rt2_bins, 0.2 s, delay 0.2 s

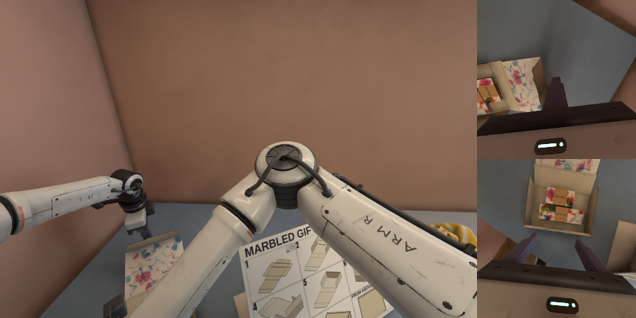R 317 89 74, 28 3 -96, 12 -99 0, 100. L 656 149 100, 17 2 -98, 98 12 18, 0. Base. Camera 158 -29 579, 88 -29 -39, -31 -95 0

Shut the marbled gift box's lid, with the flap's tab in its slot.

0 130 128 113 128 128 128 56 125 127 110 128 128 128 255 128 128 128
